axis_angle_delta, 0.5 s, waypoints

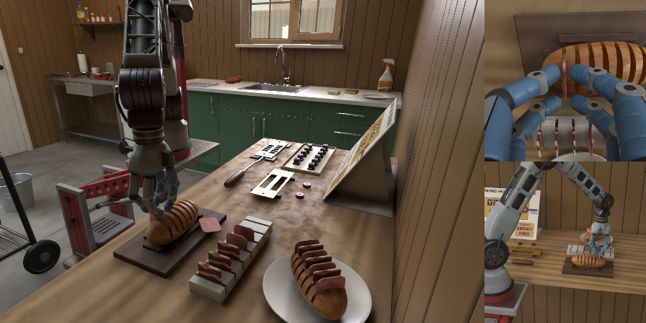R 609 -428 113, 0 0 -100, 0 100 0, 8, tips 18 -12 147, 18 12 146, -18 13 147, -18 -12 146. Camera 1030 -850 446, -42 83 -37, 89 45 1

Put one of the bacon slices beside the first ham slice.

position: 13.6 -5.0 1.1; gripper: 0.8; index: 0.0 0.0 0.0; middle: 0.0 0.0 0.0; ring: 0.0 0.0 -0.1
